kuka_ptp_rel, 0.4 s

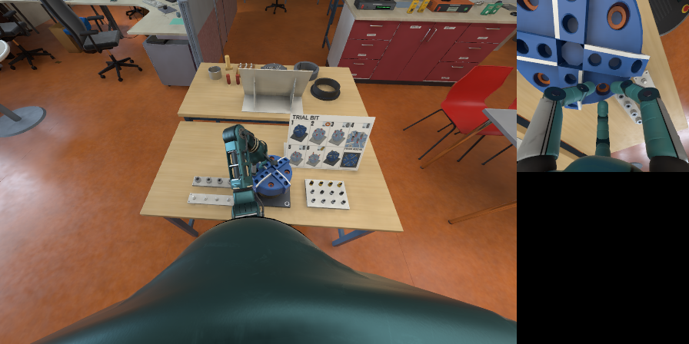R joints -4 27 95 -41 -108 -120, 525 -35 194, 0 0 -100, -28 96 0, 29, tips 0 -23 153, 19 11 153, -20 12 153. Torso joints 726. Camera 98 -6 846, 52 -5 -85, -9 -100 0

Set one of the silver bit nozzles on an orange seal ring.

PTP_REL {A1 -1.04, A2 1.30, A3 1.39, A4 -0.98, A5 -2.57, A6 -1.22}
GRIP(43.5)
SET_thumb({thumb_x 0.0, thumb_y -7.7, thumb_z 0.0})
SET_index({index_x 7.0, index_y 3.7, index_z 0.0})
SET_middle({middle_x -5.3, middle_y 2.3, middle_z 0.0})
